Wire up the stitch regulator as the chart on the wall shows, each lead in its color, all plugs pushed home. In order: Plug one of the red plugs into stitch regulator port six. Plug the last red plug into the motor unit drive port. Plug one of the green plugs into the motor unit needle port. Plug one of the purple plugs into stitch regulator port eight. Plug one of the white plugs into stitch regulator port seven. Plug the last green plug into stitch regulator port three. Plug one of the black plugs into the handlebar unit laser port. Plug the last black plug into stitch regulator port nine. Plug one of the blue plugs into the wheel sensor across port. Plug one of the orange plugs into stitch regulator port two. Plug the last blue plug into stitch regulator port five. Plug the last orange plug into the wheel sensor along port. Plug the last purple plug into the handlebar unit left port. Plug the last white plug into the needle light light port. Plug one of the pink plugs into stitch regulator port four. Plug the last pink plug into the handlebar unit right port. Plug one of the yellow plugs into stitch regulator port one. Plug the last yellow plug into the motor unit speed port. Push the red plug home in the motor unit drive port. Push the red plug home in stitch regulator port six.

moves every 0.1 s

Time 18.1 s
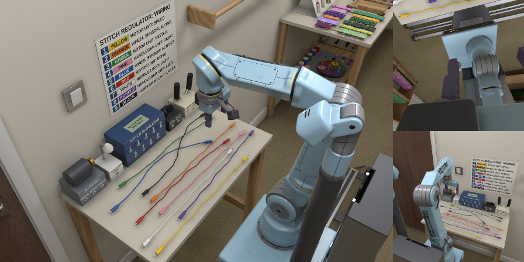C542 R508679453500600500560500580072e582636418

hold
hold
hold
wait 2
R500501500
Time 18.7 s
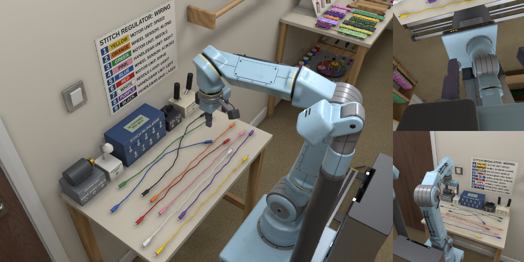C542 R509679454500600500560500580072e582636418

R500505500e500505500
R500510500e500511500
R500516500e500517500
R500521500e500520500
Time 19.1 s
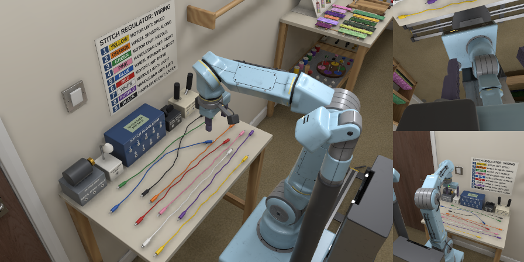C542 R509685454500600500560500580072e582641418

R500526500e500522500
R500527500e500522500
R500523500e500521500
R500521500e500521500
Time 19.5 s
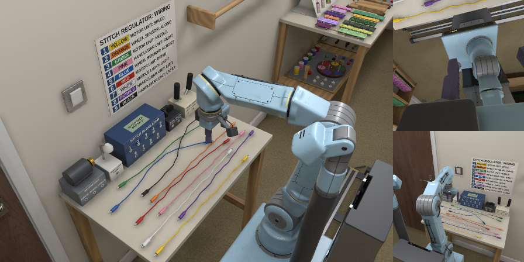C542 R509696454500600500560500580072e582650418

R500520500e500521500
R500520500e500521500
R500520500e500521500
R500520500e500521500
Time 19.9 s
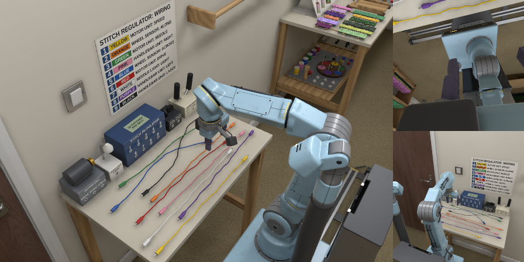C542 R509705454500600500560500580072e582659418

R500522500e500521500
R500520500e500520500
R500520500e500520500
R500519500e500520500
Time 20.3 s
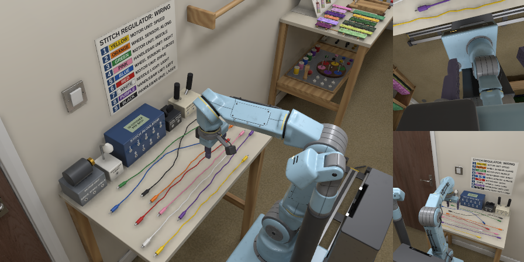C542 R509714454500600500560500580072e582668418

R500520500e500520500
R500519500e500520500
R500516500e500520500
R500510500e499516500
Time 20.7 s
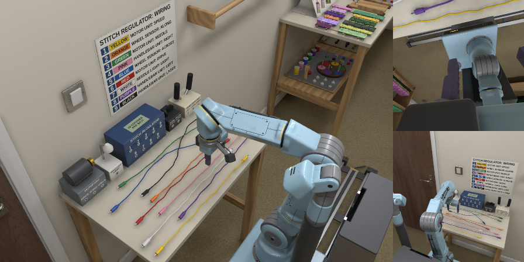C542 R509721454500600500560500580072e582677418

hold
hold
hold
hold
hold
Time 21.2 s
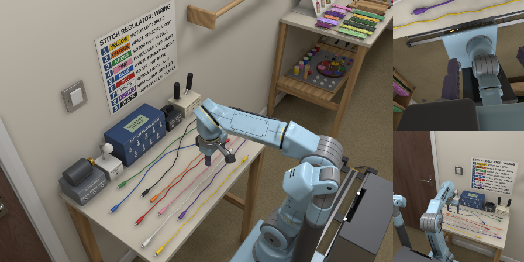C542 R509722454500600500560500580072e582679418

R501501502500502500460
R501501506500504500460
R502502510501507501460
R503504514501510501460
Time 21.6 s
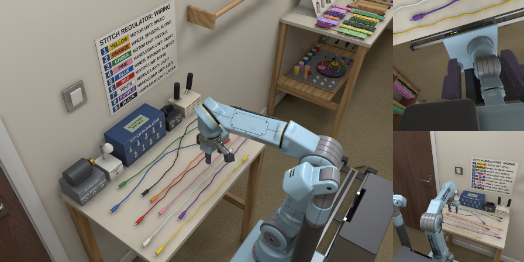C542 R509722457499600501567500575045e582679418

R506505517501514501471
R506506521501516501500
R506506522502517501500
R506507524502517501500
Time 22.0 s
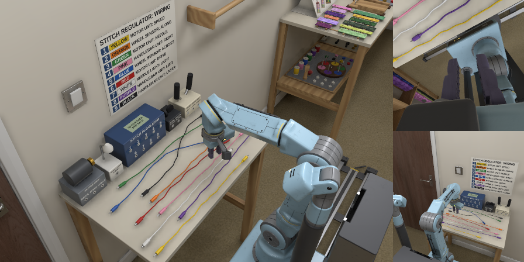C542 R512725466498600503583500556023e581679418

R506508524502517501500
R506508522503517501500
R506508523503517501500
R507509524503517501500
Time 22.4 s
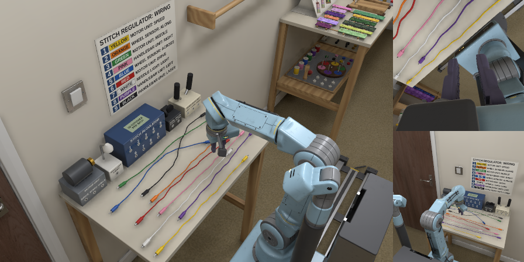C542 R515728476498600507594499533023e579679419

R506510525503517501500
R505510525503516500500
R505511525503516500500
R505511525504517500500
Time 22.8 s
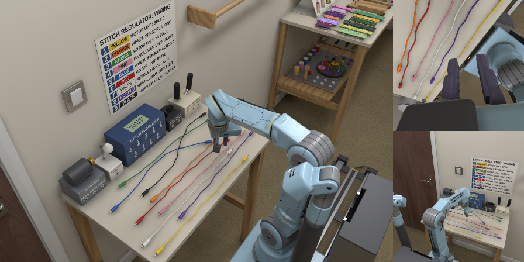C542 R518733487500599512600499508023e575678422

R505511525504517500500
R505512526504517501500
R505512527504517501500
R504512528504517500500
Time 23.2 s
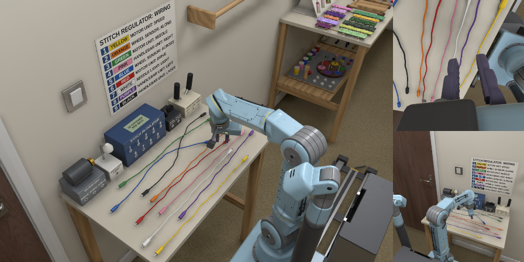C542 R520738499503598517598500482023e572678427

R504513527504516499500
R505513525504516499500
R504514525505516499500
R504516527505516498500
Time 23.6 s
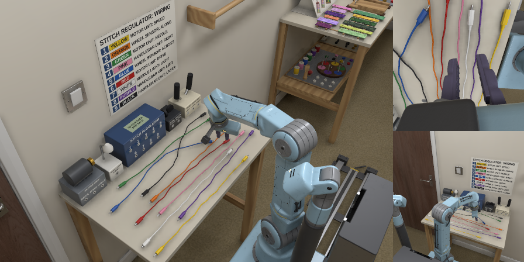C542 R522744510510597522591500458023e567678435

R504518527505516498500
R504518526506516497500
R504518525506516496500
R503519525506515496500
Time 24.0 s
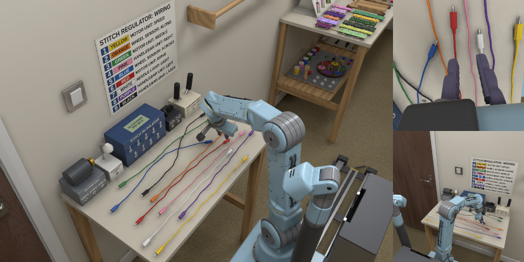C542 R524753522521594526578500437023e562679445

R503517521505513496500
R502514517504510497500
R501509512503507498500
R501505507502505498500
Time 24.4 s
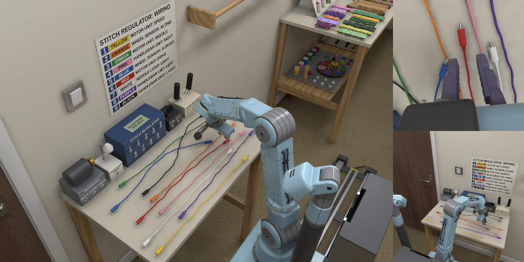C542 R525758529529592528568500427023e557682453

R501503504
hold
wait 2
R500501500
R501503500
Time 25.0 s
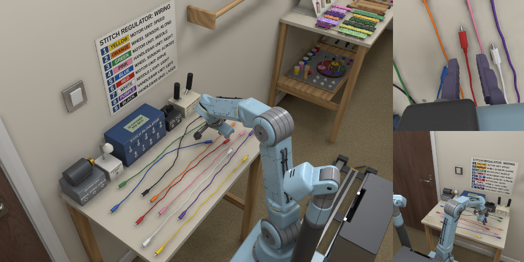C542 R526758529530591528568500426023e556682454

R502505501
R502506501
R501505502
R501505501
